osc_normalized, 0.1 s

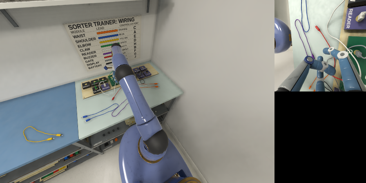R 578 17 116, -39 23 -89, 77 -44 -45, 26, tips 0 29 102, 15 9 146, -15 9 147. Base. Camera 9 117 653, 57 -28 -77, -44 -90 0

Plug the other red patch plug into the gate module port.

[-0.026, 0.045, -0.025, 0.055, 0.073, -0.063, 0.64, 0.000, 0.000, 0.000, 0.000, 0.000, 0.000, 0.000, 0.000, 0.000, 0.000, 0.000, 0.000]
